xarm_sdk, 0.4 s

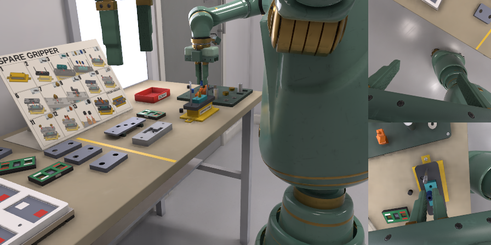R 379 -337 105, 0 0 -100, -97 26 0, 12. L 338 334 323, 0 0 -100, 0 -100 0, 110. Base. Camera 118 826 400, 26 -90 -35, -96 -26 -4
right.set_servo_cartesian([378.8, -336.6, 105.4, 180.0, -0.1, -105.0])
right.set_gripper_position(92)
left.set_servo_cartesian([338.2, 334.0, 322.7, -180.0, 0.0, 0.0])
left.set_gripper_position(850)
base.move(0.0, 0.0, 0.0)

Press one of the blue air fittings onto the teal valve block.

right.set_servo_cartesian([377.6, -334.8, 83.6, 180.0, 0.1, -105.0])
right.set_gripper_position(50)
left.set_servo_cartesian([337.9, 334.1, 322.9, -180.0, 0.0, 0.0])
base.move(0.0, 0.1, 0.0)
